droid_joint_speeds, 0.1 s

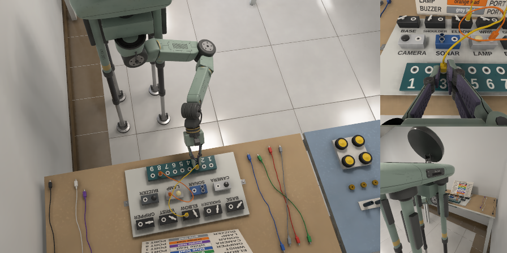R joints -98 71 91 130 129 59 -32, 718 181 66, 74 -4 -67, -5 -100 1, 14. Torso joints 613. Base. Camera 1141 -40 1533, -37 15 -92, 24 97 6

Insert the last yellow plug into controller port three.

[0.00, 0.00, 0.01, -0.01, 0.00, 0.00, 0.00, 0.77, 0.001, 0.000, 0.000, 0.00]
